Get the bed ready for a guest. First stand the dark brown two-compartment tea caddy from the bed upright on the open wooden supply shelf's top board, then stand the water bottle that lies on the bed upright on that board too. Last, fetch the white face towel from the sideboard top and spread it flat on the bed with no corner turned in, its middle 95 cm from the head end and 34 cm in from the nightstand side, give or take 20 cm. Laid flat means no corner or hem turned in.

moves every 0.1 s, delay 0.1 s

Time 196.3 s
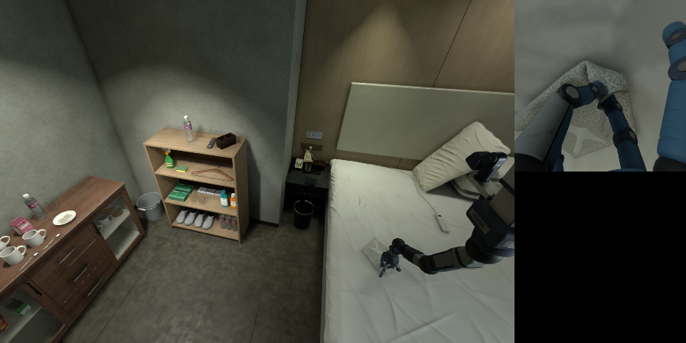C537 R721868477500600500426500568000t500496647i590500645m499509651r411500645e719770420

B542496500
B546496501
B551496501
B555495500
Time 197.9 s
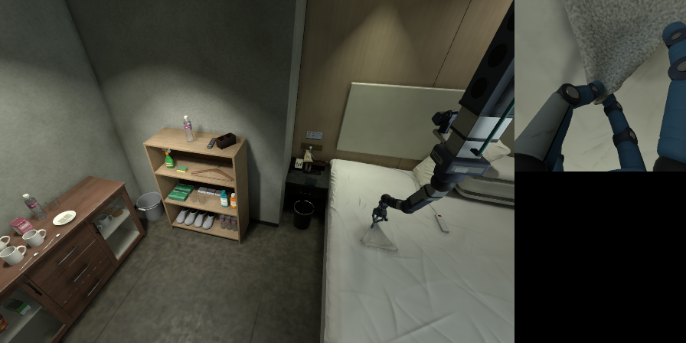C537 R749868584500600500426500567000t500496647i590500645m499509651r411500645e747770527

B568495500
B566495501
B563494501
B560494500
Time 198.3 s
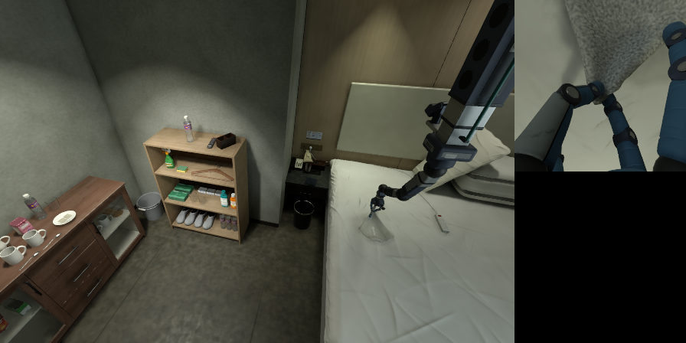C537 R756868613500600500426500567000t500496647i590500645m499509651r411500645e754770556

B556495500
B552496500
B548496500
B544496500
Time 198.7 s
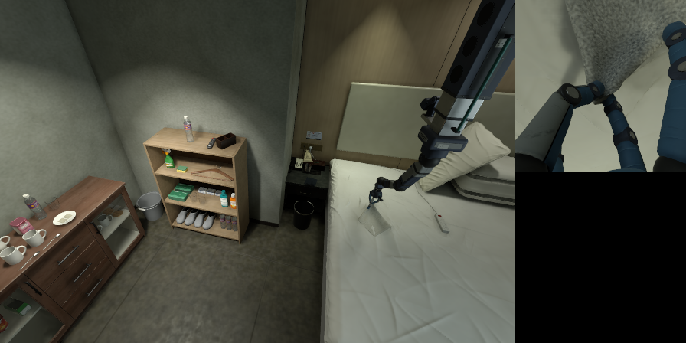C537 R762868635500600500426500567000t500496647i590500645m499509651r411500645e760770579

B539497500
B533497501
B528497501
B523498500
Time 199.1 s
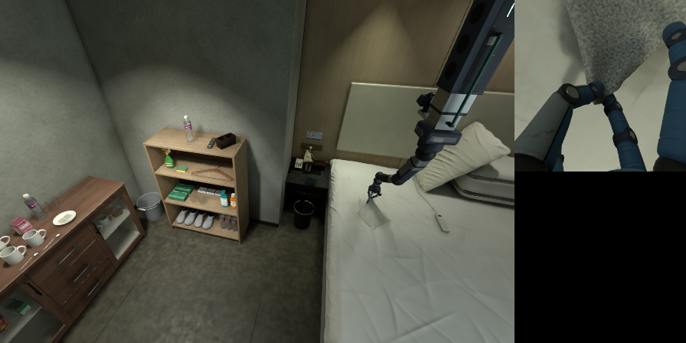C537 R765868650500600499426500567000t500496647i590500645m499509651r411500645e764770593

B517499500
B511499500
B505499500
hold
